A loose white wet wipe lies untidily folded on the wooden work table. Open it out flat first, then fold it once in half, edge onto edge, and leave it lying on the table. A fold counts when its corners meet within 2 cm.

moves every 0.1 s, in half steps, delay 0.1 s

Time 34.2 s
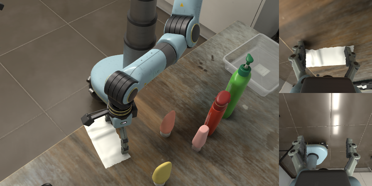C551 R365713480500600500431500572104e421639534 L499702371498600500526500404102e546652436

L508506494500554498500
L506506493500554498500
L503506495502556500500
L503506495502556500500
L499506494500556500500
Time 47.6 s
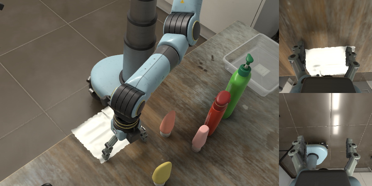C551 R365713480500600500431500572104e421639534 L505702360498600501419499441104e544644430

hold
hold
hold
L500506510
L497506522
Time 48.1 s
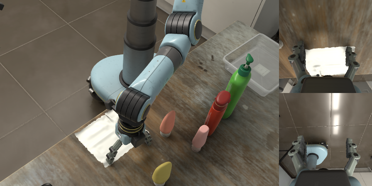C551 R365713480500600500431500572104e421639534 L506702359499600500420499441104e544644429

L495506530
L492506531
L492506531
L492506531
L497506522
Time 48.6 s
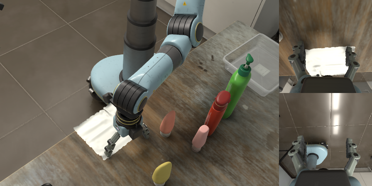C551 R365713480500600500431500572104e421639534 L504702366499600500420499440104e547649434

hold
hold
hold
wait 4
L501496502
L499482504502504499492
